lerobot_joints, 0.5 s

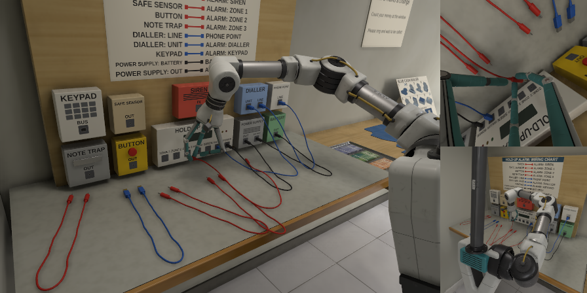R joints 127 4 -103 67 -79 75 -132, 695 155 72, 33 9 -94, 91 24 34, 16, tips 0 -19 167, 12 4 201, -8 7 201. Torso joints 176. Base. Camera -26 717 495, 67 -63 -39, -67 -74 5
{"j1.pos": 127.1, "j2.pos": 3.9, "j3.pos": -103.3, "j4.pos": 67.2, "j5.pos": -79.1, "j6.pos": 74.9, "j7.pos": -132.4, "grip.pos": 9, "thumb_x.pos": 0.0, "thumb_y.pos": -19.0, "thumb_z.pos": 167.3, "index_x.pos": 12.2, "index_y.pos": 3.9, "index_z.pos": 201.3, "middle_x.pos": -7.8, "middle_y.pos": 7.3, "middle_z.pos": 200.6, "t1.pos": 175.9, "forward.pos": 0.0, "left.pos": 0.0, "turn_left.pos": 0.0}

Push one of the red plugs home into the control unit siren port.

{"j1.pos": 129.6, "j2.pos": 13.0, "j3.pos": -106.8, "j4.pos": 75.8, "j5.pos": -81.4, "j6.pos": 77.9, "j7.pos": -114.0, "grip.pos": 0, "thumb_x.pos": 0.0, "thumb_y.pos": -18.6, "thumb_z.pos": 167.5, "index_x.pos": 0.6, "index_y.pos": 2.3, "index_z.pos": 198.1, "middle_x.pos": 4.4, "middle_y.pos": 5.2, "middle_z.pos": 196.6, "t1.pos": 176.3, "forward.pos": -0.1, "left.pos": 0.0, "turn_left.pos": 0.0}
